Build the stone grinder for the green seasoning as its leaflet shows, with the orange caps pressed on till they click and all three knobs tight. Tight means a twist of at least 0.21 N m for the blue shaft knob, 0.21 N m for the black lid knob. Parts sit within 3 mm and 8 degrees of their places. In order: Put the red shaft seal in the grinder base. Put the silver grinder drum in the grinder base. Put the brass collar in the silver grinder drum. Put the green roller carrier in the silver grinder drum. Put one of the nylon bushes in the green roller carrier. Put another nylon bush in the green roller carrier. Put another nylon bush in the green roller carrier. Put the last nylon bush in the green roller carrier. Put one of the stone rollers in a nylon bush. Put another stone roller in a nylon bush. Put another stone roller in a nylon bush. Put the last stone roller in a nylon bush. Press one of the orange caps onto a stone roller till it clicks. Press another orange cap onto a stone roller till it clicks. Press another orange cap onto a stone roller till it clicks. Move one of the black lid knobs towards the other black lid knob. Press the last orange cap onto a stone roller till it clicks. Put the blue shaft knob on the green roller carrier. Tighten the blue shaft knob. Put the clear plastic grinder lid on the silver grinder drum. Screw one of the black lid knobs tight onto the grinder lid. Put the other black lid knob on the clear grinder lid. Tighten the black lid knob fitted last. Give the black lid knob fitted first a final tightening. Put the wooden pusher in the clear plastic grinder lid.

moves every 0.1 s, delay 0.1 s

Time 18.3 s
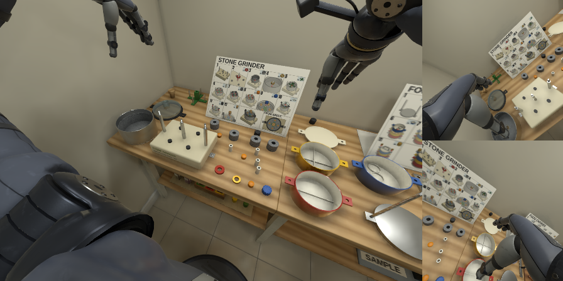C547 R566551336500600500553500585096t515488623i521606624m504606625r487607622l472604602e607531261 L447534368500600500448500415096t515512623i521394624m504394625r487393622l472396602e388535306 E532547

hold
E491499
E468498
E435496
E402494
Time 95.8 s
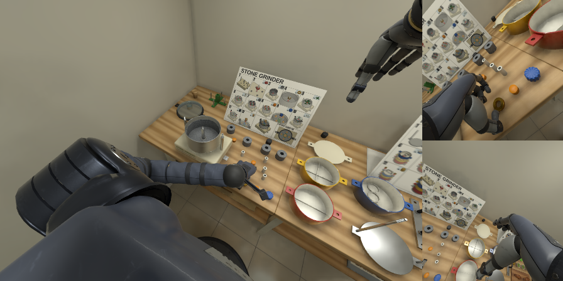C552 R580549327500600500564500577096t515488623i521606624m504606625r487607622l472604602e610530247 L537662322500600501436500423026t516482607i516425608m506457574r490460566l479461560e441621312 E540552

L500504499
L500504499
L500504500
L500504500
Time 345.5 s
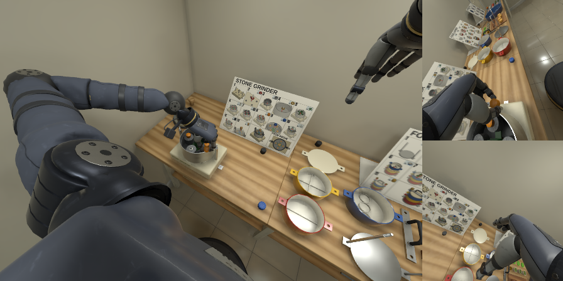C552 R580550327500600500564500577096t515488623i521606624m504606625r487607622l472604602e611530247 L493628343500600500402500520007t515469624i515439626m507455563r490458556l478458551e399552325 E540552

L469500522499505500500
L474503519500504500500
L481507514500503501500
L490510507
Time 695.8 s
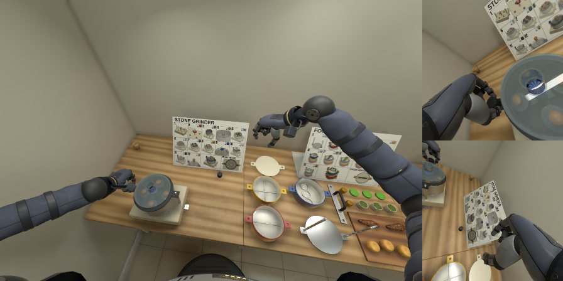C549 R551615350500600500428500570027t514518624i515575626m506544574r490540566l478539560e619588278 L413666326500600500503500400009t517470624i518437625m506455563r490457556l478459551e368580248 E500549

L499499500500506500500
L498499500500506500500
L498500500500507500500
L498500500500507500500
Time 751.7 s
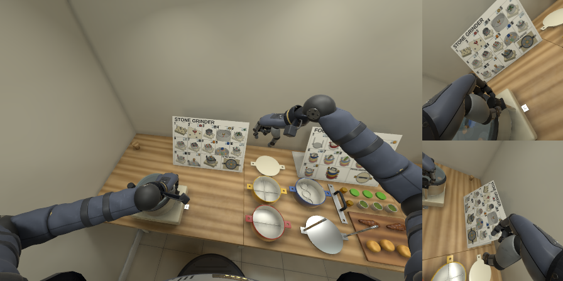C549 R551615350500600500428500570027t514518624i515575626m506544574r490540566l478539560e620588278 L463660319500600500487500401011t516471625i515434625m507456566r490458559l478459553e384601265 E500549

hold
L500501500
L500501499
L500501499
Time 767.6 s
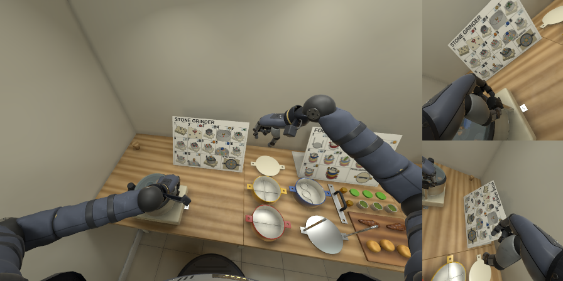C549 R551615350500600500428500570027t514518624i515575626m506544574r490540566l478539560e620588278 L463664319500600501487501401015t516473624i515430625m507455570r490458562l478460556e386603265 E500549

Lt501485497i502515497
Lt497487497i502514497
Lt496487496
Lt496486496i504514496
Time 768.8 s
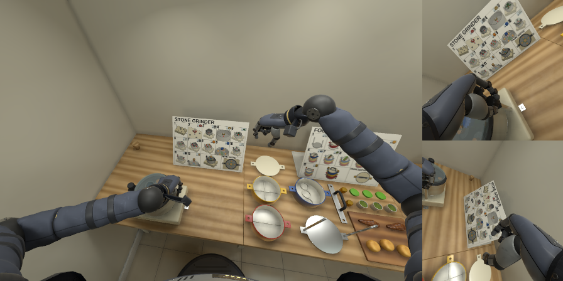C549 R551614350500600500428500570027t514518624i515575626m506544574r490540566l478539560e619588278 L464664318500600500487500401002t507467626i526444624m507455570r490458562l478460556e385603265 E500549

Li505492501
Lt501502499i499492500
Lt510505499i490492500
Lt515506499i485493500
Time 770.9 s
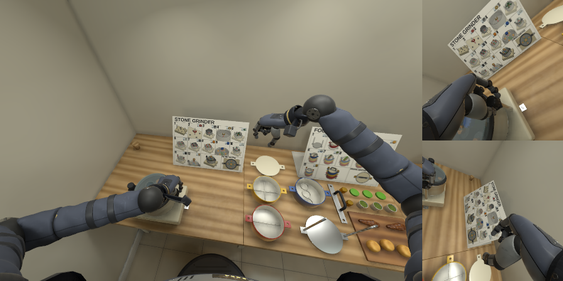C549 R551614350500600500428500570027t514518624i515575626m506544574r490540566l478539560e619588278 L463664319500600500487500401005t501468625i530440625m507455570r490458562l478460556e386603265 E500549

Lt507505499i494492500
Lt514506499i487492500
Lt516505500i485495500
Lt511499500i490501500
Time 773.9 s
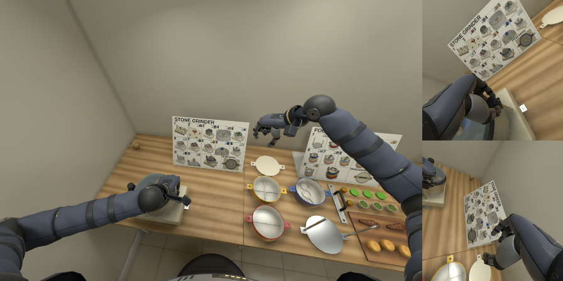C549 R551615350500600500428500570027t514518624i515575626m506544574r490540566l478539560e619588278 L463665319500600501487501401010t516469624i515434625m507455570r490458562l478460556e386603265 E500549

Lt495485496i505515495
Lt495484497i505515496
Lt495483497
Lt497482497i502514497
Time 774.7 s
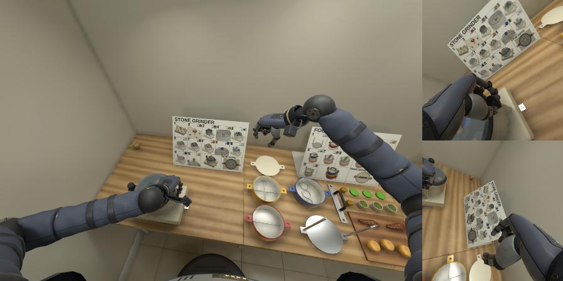C549 R551614350500600500428500570027t514518624i515575626m506544574r490540566l478539560e619588278 L464664318500600500487500401001t507467625i527445624m507455570r490458562l478460556e386603265 E500549

Lt499502499i500492501
Lt508505499i492492500
Lt515505499i486493499
Lt516504500i486496500
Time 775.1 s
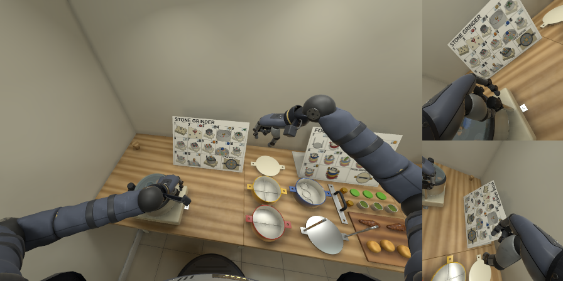C549 R551615350500600500428500570027t514518624i515575626m506544574r490540566l478539560e620588278 L463665319500600500487500401013t504472624i526432625m507455570r490458562l478460556e386603264 E500549

Lt510498500i492502500
Lt504491498i498509499
Lt501485497i501515497
Lt497486497i502514497
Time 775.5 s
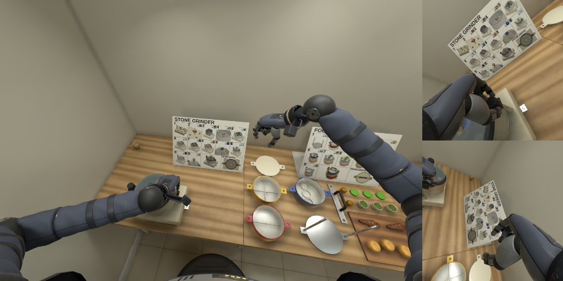C549 R551615350500600500428500570027t514518624i515575626m506544574r490540566l478539560e620588278 L463665319500600501487501401012t517471624i515433625m507455570r490458562l478460556e386603264 E500549

hold
Lt497486496i503513496
Lt497486496i504514496
Lt496485496i505514496
Lt495484496i505514496
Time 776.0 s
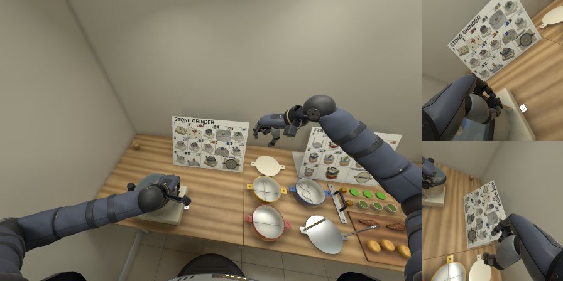C549 R551615350500600500428500570027t514518624i515575626m506544574r490540566l478539560e619588278 L463665319500600501487500401010t515470624i517435625m507455570r490458562l478460556e386603265 E500549

Lt495483497i504515496
Lt496482497
Lt498482496i500513496
Lt492496499i504498501
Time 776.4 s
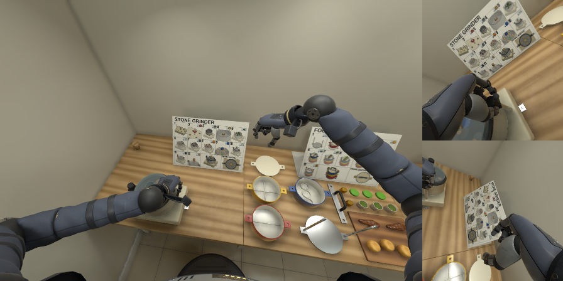C549 R551614350500600500428500570027t514518624i515575626m506544574r490540566l478539560e619588278 L464665319500600500487500401003t510467625i525443624m507455570r490458562l478460556e386603265 E500549

Lt490498498i505495501
Lt489499498i506493501
Lt496500499i502493501
Lt505504499i495492500
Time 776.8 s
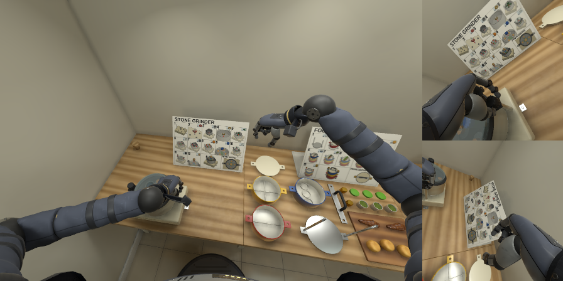C549 R551615350500600500428500570027t514518624i515575626m506544574r490540566l478539560e620588278 L463665319500600500487500401006t500468625i530439625m507455570r490458562l478460556e386603265 E500549

Lt513506500i488492500
Lt517505500i485495500
Lt513500500i490499500
Lt506494499i496507499
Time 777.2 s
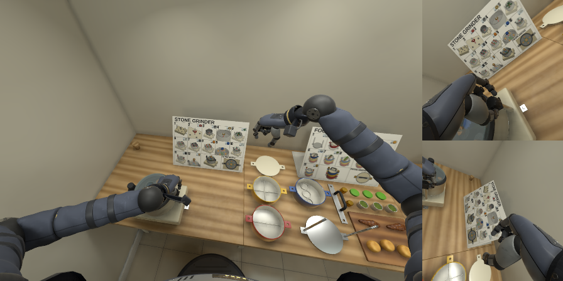C549 R551615350500600500428500570027t514518624i515575626m506544574r490540566l478539560e619588278 L463665319500600501487501401016t514473624i517430625m507455570r490458562l478460556e386603265 E500549

Lt502487498i501513498
Lt501485497i502515497
Lt497487497
Lt496487496i502513496
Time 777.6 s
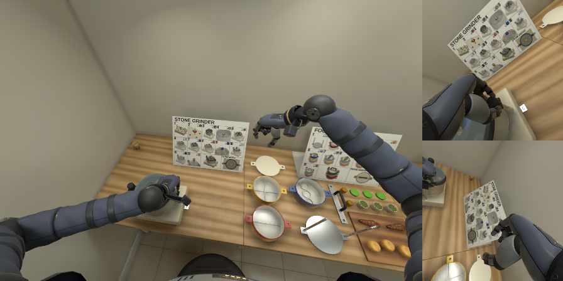C549 R551615350500600500428500570027t514518624i515575626m506544574r490540566l478539560e620588278 L463665319500600501487501401010t517469624i516434625m507455570r490458562l478460556e386603264 E500549

Lt496487496i503514496
Lt495486496i504514496
Lt495484496i505515496
Lt495483497i505515496
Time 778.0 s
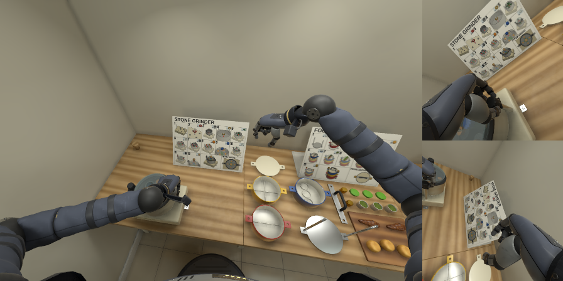C549 R551615350500600500428500570027t514518624i515575626m506544574r490540566l478539560e619588278 L463665319500600500487500401009t514469624i519435625m507455570r490458562l478460556e386603265 E500549

Lt496482497i503515496
Lt499481497i501515496
hold
Lt495496499i504500500
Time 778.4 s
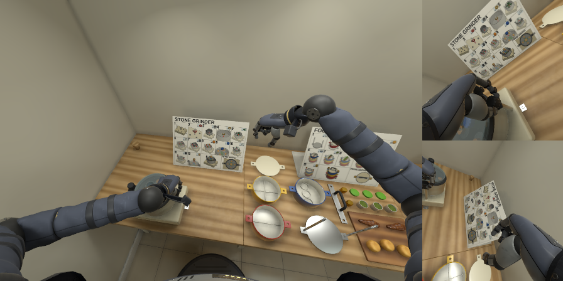C549 R551614350500600500428500570027t514518624i515575626m506544574r490540566l478539560e620588278 L463665319500600500487500401004t505468626i526441625m507455570r490458562l478460556e386603265 E500549

Lt493499498i505495500
Lt494500499i504493501
Lt501503499i498493500
Lt510506500i491492500
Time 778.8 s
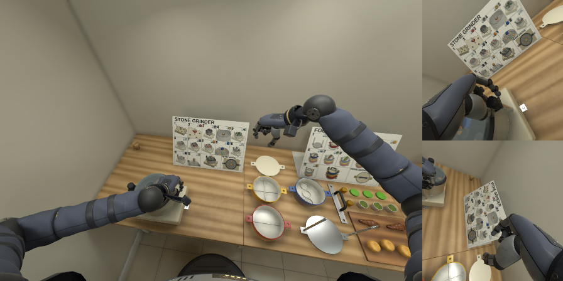C549 R551615350500600500428500570027t514518624i515575626m506544574r490540566l478539560e620588278 L463665319500600500487500401007t499468624i531437625m507455570r490458562l478460556e386603264 E500549

Lt516506500i485493500
Lt515502499i488497500
Lt509496499i493504500
Lt503489498i499511499
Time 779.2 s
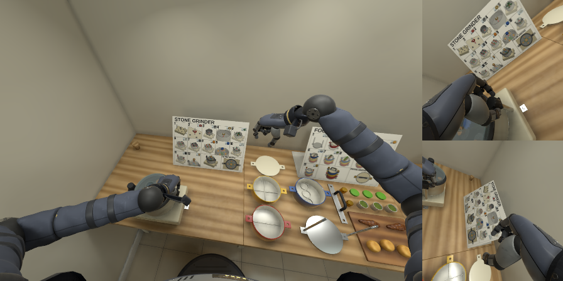C549 R551615350500600500428500570027t514518624i515575626m506544574r490540566l478539560e620588278 L463665319500600501487501401015t515473624i516430625m507455570r490458562l478460556e386603265 E500549

Lt501485497i502515497
Lt497486497i502514497
Li502513496
Lt497487496i503514496
Lt496486496i504514496
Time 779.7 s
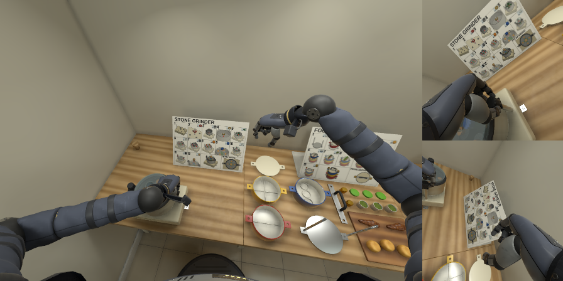C549 R551615350500600500428500570027t514518624i515575626m506544574r490540566l478539560e619588278 L463665319500600501487501401010t515469624i515434625m507455570r490458562l478460556e386603265 E500549

Lt496485496i505514496
Lt495484497i505515496
Lt496483497i504515496
L499501501t497482497i502515496
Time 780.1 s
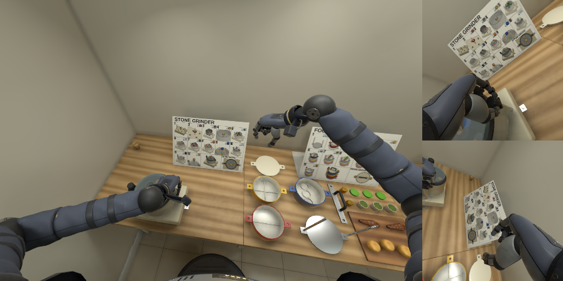C549 R551614350500600500428500570027t514518624i515575626m506544574r490540566l478539560e619588278 L464664319500600500487500401006t511468625i524440625m507455570r490458562l478460556e386603265 E500549

Lt498482496
Lt492496499i504498501
Lt490499499i506493502
Lt490500499i506491502
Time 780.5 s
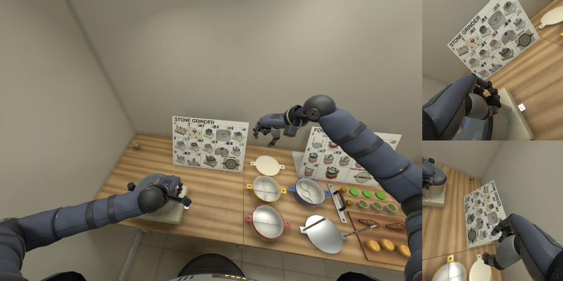C549 R551614350500600500428500570027t514518624i515575626m506544574r490540566l478539560e619588279 L463665319500600500487500401002t506467626i527444624m507455570r490458562l478460556e385603265 E500549

Lt496501498i501493500
Lt507505499i494492500
Lt514506500i487492500
Lt516505500i485495500
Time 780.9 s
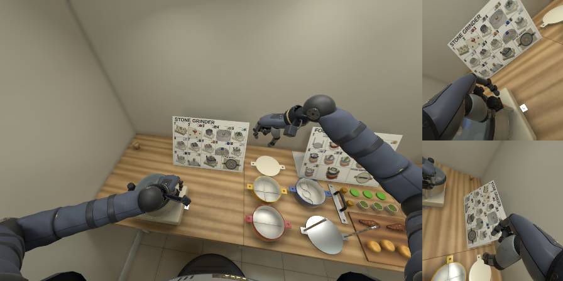C549 R551615350500600500428500570027t514518624i515575626m506544574r490540566l478539560e620588278 L463665319500600500487500401014t506472624i524431625m507455570r490458562l478460556e386603264 E500549

Lt511499499i490501499
Lt505492498i497508499
Lt502486497i502514498
Lt501485497i502515497
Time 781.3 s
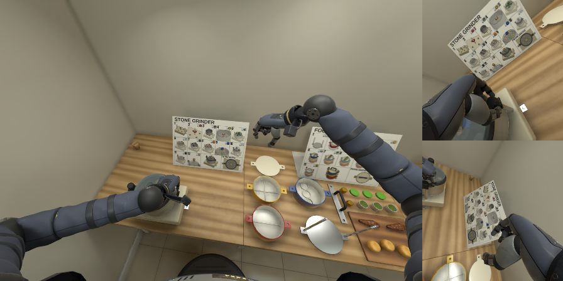C549 R551615350500600500428500570027t514518624i515575626m506544574r490540566l478539560e620588278 L463665319500600501487500401011t517471624i515433625m507455570r490458562l478460556e386603264 E500549

Lt497486497
Li502514496
Lt496486496i504514496
Lt496485496i506515496
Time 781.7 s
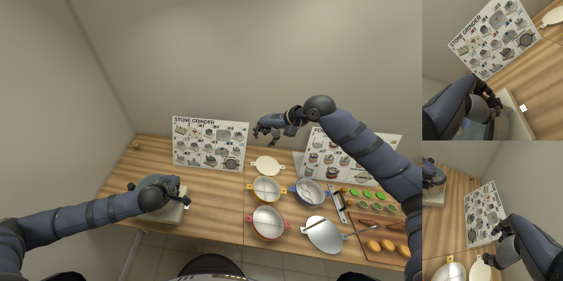C549 R551615350500600500428500570027t514518624i515575626m506544574r490540566l478539560e619588278 L463665319500600501487501401010t516470624i515434625m507455570r490458562l478460556e386603265 E500549

Lt495484496
Lt495483497i504514496
Li502514496
Lt497482496i501514496
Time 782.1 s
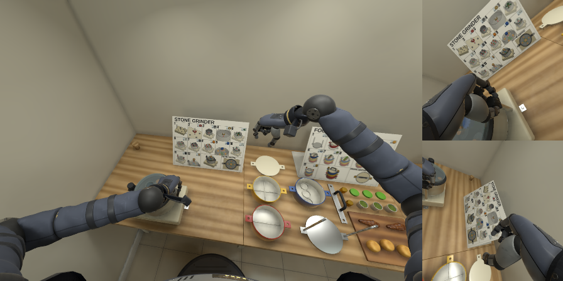C549 R551614350500600500428500570027t514518624i515575626m506544574r490540566l478539560e619588278 L463665319500600500487500401006t511468625i524439625m507455570r490458562l478460556e386603265 E500549

Lt498483496
Lt490498499i505495501
Lt489500499i507491502
Lt491501499i505490502
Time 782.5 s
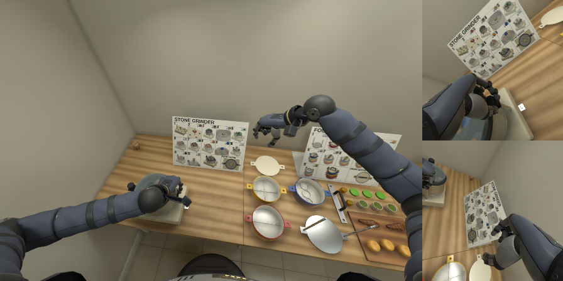C549 R551614350500600500428500570027t514518624i515575626m506544574r490540566l478539560e619588278 L463665318500600500487500401003t506467626i528443624m507455570r490458562l478460556e385603265 E500549

Lt501503499i497492501
Lt511505499i489492500
Lt516505499i485494499
Lt514502499i489498499
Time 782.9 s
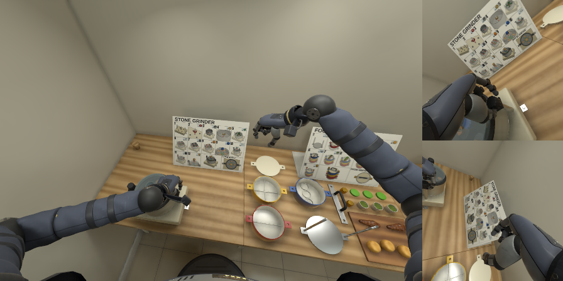C549 R551615350500600500428500570027t514518624i515575626m506544574r490540566l478539560e620588278 L463665319500600500487500401014t507472625i523431625m507455570r490458562l478460556e386603264 E500549

Lt508495499i495505499
Lt503488498i500512499
Lt500485497i501515498
Lt497487497i502514497
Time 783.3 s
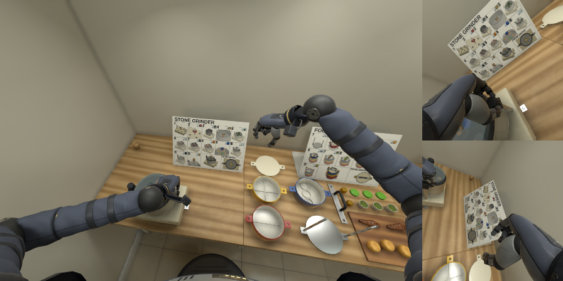C549 R551615350500600500428500570027t514518624i515575626m506544574r490540566l478539560e620588278 L463665319500600501487501401010t517470624i515434625m507455570r490458562l478460556e386603264 E500549

hold
Lt496487497i503514496
Lt496486496i504514495
Lt495485496i505514495
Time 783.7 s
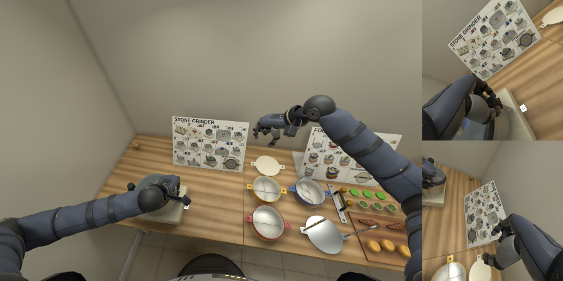C549 R551615350500600500428500570027t514518624i515575626m506544574r490540566l478539560e619588278 L463665319500600501487501401009t516469624i517435625m507455570r490458562l478460556e386603265 E500549

Lt495483496i505515496
Li503515496
Lt497482497i501515496
Lt499482497
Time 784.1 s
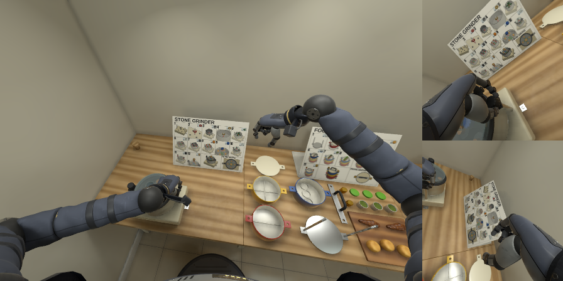C549 R551614350500600500428500570027t514518624i515575626m506544574r490540566l478539560e620588278 L463665319500600500487500401006t509468625i525439625m507455570r490458562l478460556e386603265 E500549

Lt493496499i504499500
Lt492499499i506494501
Lt492500499
Lt499502499i500493501
